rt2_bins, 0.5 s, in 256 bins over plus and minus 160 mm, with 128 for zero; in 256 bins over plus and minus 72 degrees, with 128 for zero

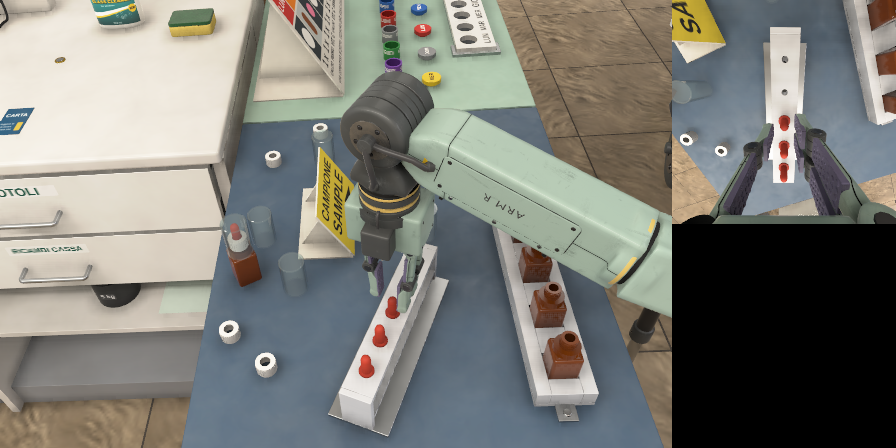R 672 167 124, 0 0 -100, -92 40 0, 26. Base. Camera 697 639 715, 5 -70 -71, -100 1 -8

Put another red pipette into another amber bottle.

0 127 128 120 128 128 128 200 128 128 128
